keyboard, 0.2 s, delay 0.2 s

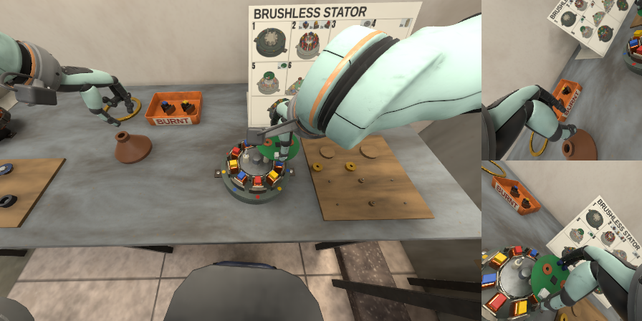R 75 258 215, -2 100 0, -1 0 100, 72, tips 13 -1 105, 20 83 105, 5 83 106. L -252 229 266, 0 100 0, -32 0 -95, 16, tips 13 -19 104, 13 -59 105, 6 -36 62. Base. Head 3 41. Camera 1231, -1 84 54, 100 2 0

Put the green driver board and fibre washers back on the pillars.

R> a16 f4 s2 x15
